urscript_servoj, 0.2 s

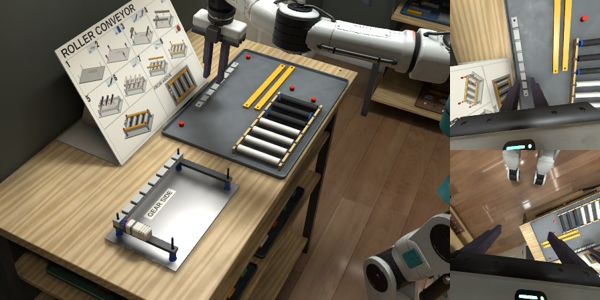R joints 116 4 -91 74 115 -97 72, 440 33 1103, 0 0 -100, 0 100 0, 128. L joints 94 48 -103 55 95 -80 131, 585 457 899, 6 4 -100, -82 -56 -7, 28. Torso joints 353. Base. Camera -530 1118 1732, 65 -41 -64, -51 -86 4
servoj([2.0297, 0.0689, -1.5952, 1.2959, 2.0105, -1.6999, 1.2502]) # right
rq_move(0) # right
servoj([1.6429, 0.8428, -1.7986, 0.9669, 1.6603, -1.3988, 2.2891]) # left
rq_move(199) # left
set_torso([0.353])
set_base([0.000, 0.000, 0.0000])

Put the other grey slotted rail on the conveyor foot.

servoj([2.0296, 0.0686, -1.5949, 1.2964, 2.0110, -1.6995, 1.2511]) # right
servoj([1.5985, 0.7186, -1.7806, 0.8547, 1.6556, -1.3770, 2.3061]) # left
set_base([0.000, 0.000, 0.0001])
